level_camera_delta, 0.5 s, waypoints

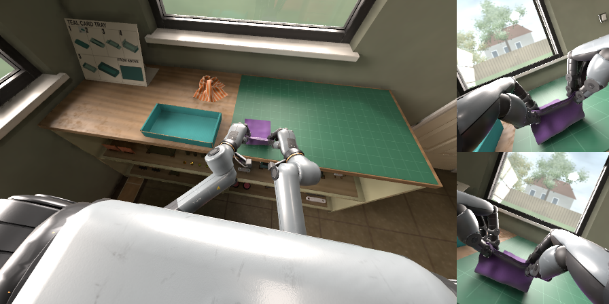R 179 525 367, -25 79 55, 14 -53 83, 0, tips 16 34 125, 24 48 124, 6 47 124, -13 48 121. L 81 528 384, 42 80 43, -14 53 -84, 0, tips 16 -36 125, 24 -50 125, 6 -49 125, -13 -48 121. Base. Head 10 60. Camera 1418, 0 87 50, 100 0 0

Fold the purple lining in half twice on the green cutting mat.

R502498516489499501500t501515496i500496498m500498499r500500500 L502498516489500502500t501486496i499506498m500504498r500500500 B500500500 E499500
